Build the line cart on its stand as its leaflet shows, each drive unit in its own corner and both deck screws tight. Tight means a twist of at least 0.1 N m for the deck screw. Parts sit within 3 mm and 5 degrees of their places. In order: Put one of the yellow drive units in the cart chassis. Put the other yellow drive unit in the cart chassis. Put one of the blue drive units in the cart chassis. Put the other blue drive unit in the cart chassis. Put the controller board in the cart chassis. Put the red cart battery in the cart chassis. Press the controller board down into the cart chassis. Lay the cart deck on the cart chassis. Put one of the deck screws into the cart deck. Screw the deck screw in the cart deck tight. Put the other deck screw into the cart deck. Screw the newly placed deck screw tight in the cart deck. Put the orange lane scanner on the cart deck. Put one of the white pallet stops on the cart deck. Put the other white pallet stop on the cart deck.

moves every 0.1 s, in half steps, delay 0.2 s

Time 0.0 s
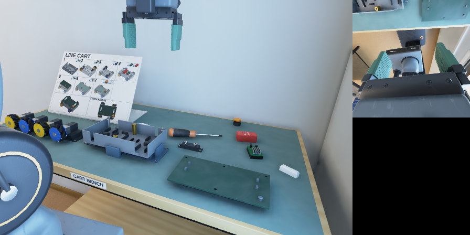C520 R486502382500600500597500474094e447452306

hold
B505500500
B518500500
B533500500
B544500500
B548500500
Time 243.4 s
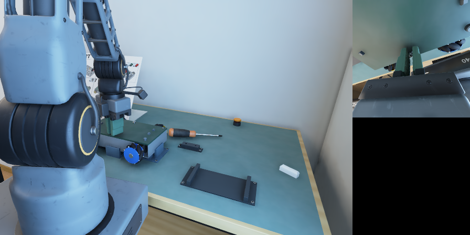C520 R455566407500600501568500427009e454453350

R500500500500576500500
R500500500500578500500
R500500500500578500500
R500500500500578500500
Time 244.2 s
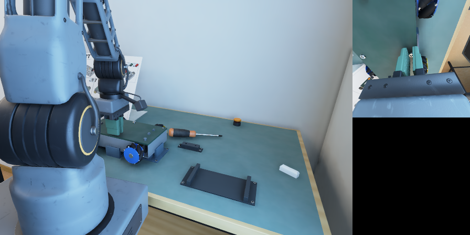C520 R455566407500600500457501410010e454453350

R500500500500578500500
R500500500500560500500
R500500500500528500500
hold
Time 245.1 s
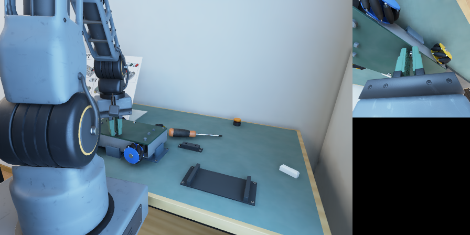C520 R455566407500600500411500455009e454453350

hold
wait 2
R500500500500474500500
R500500500500426500500
R500500500500394500500
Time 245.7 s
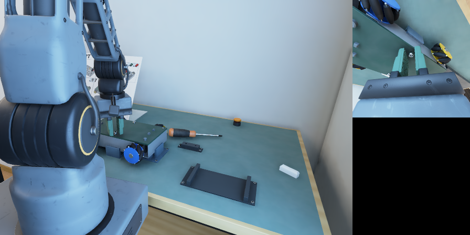C520 R455566407500600501412500452017e454453350

R500500500500384500500
R500500500500382500500
R502500500500382500500
R502500500502384500500
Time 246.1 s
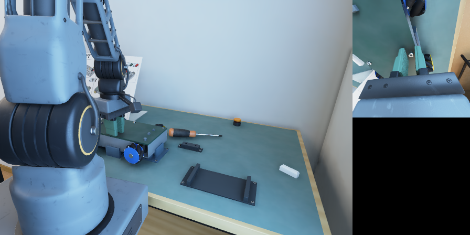C520 R455566407500600500473500404017e454453350

R500500500502384500500
R500500500500384498500
R500500500500382498500
R500500500500382500500
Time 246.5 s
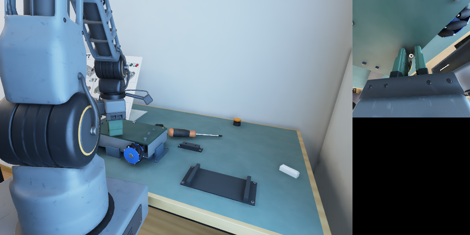C520 R455566407499600501558501418017e454453350

R500498500500384500500
R500500500500384498500
R500500500500384498500
R500500500500410500500
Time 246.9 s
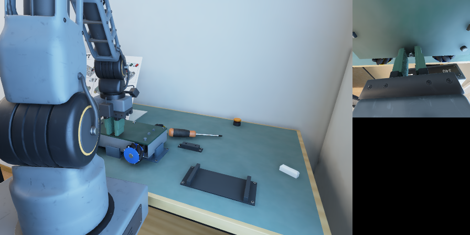C520 R455566407499600501600501495017e454453350

R500500500500458500500
R500500500500490500500
hold
hold
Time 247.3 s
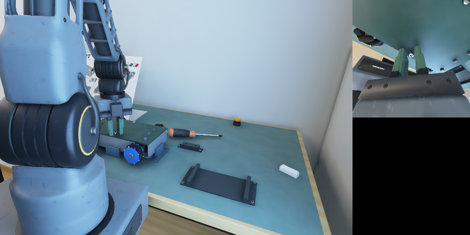C520 R455566407500600500589500546017e454453350

hold
R500500500500500500496
hold
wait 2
R500500500500500500497
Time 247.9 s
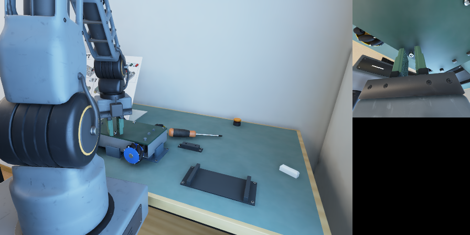C520 R455566407500600500589500546013e454453350

hold
R500500500500500500497
hold
hold
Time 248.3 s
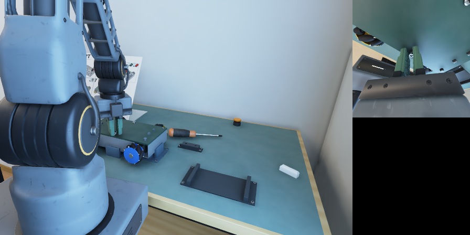C520 R455566407500600500589500546010e454453350

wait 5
R500500500500518500500
R500500500500550500500
R500500500500572500500
R500500500500578502500
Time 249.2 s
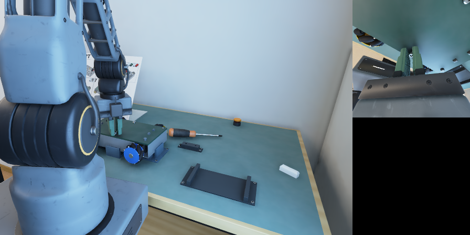C520 R455566407500600501593500536010e454453350

R500500500500578502500
R500500500500578500500
R500500500500576500500
R500500498500576500500
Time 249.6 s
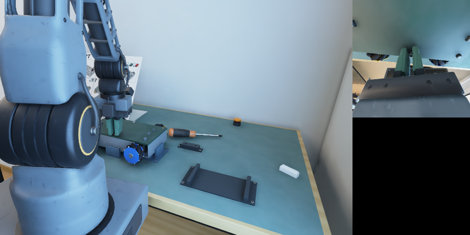C520 R455566407499600501597501477010e454453350

R500500498500578500500
R500500498500578502500
R500500500500578502500
R500500500500578500500
